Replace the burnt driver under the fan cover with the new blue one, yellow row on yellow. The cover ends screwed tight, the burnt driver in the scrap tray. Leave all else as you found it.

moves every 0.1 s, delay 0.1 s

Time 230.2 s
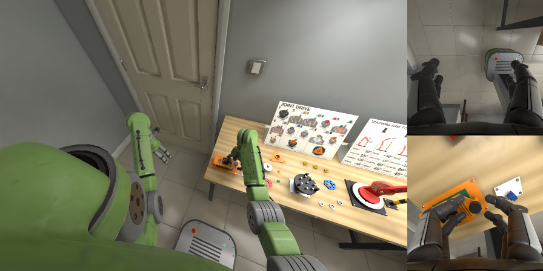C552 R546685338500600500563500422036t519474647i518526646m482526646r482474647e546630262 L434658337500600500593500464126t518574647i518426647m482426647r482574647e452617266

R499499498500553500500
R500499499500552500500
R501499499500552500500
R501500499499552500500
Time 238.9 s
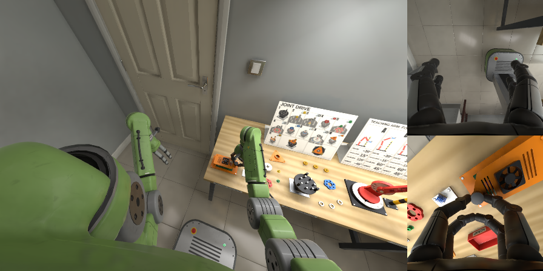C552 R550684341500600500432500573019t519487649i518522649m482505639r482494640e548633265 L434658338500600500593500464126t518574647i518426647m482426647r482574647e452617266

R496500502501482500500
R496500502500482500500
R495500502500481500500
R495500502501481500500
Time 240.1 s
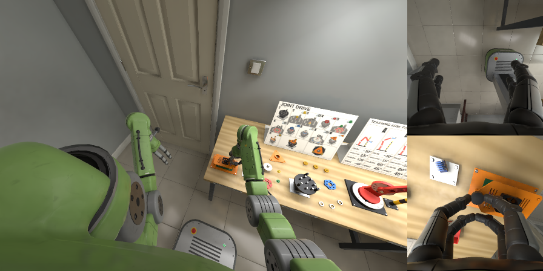C552 R547684343499600500400499500019t519488649i518523649m482505639r482494640e546631267 L433658337500600500593500464126t518574647i518426647m482426647r482574647e451617266

R494500498500481500500
R494500498500482500500
R494500497500482501500
R494500497500481501500
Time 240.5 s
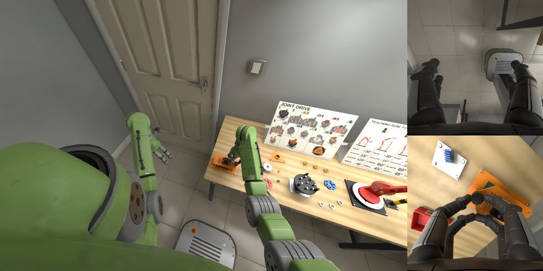C552 R545684343500600500404500472019t519487649i518522649m482505639r482494640e546631266 L433658337500600500593500464126t518574647i518426647m482426647r482574647e451617266

R494500496500481500500
R494500496500482500500
R495500496500482501500
R496500495500482501500
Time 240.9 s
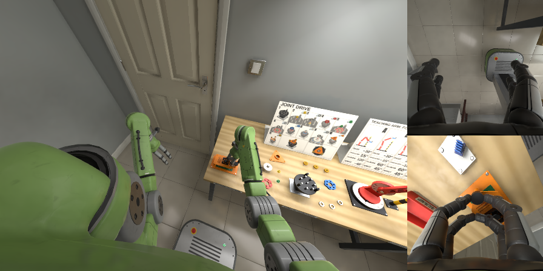C552 R544684343500600500415500447019t519487649i518522649m482505639r482494640e545631266 L433658337500600500593500464126t518574647i518426647m482426647r482574647e451617265

R496500495499482500500
R496499494499481500500
R497499494500483500500
R498499495500490501500
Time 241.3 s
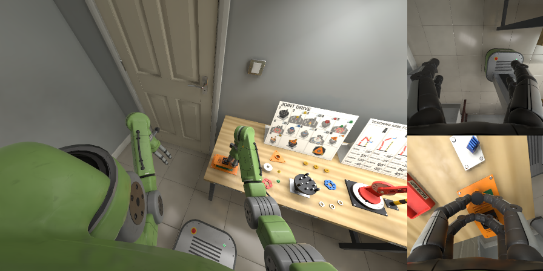C552 R543684342500600500433500426019t519487649i518522649m482505639r482494640e545631265 L434658337500600500593500464126t518574647i518426647m482426647r482574647e452617265

hold
hold
R498500495500492500500
R498500494500484500500
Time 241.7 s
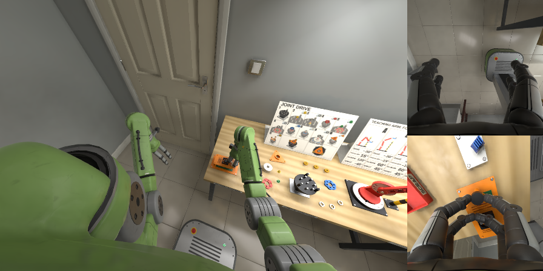C552 R543684342499600500439500421019t518487649i518522649m482505639r482494640e545631264 L433658337500600500593500464126t518574647i518426647m482426647r482574647e452617265

R498500493499482500500
R498500493499482500500
R499500493500482500500
R499500492500482500500
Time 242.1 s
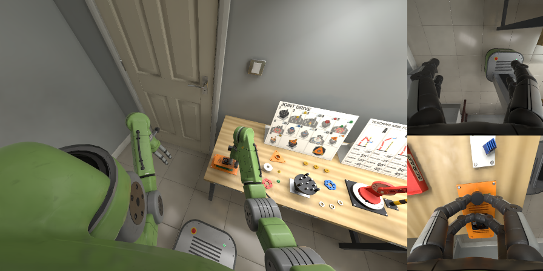C552 R542684340500600500462500407019t518487649i518522649m482505639r482494640e545631263 L434658337500600500593500464126t518574647i518426647m482426647r482574647e452617265

R499500492499481500500
R500501492499481500500
R501501492500482500500
R501501492500482500500
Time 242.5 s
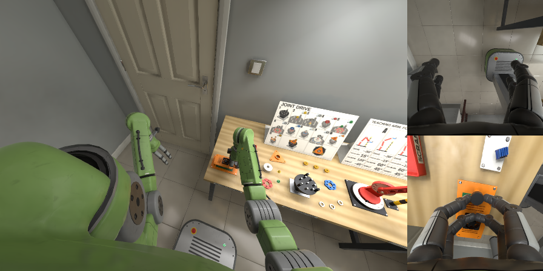C552 R542684339500600500490500401019t518487649i518522649m482505639r482494640e545631262 L434658337500600500593500464126t518574647i518426647m482426647r482574647e452617265

R501501493499482500500
R502501493499482500500
R502501492499482500500
R503501492500482500500
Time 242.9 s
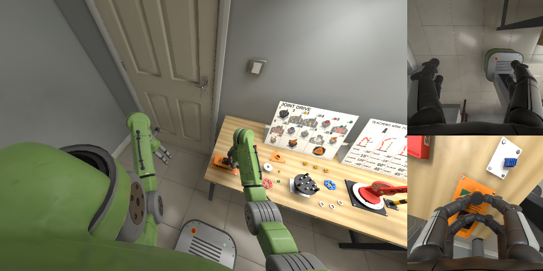C552 R541684338500600500517500401019t518487649i518522649m482505639r482494640e545631261 L434658337500600500593500464126t518574647i518426647m482426647r482574647e452617265

R503501493500481500500
R504501493499481500500
R505501493499482500500
R505501493500482500500
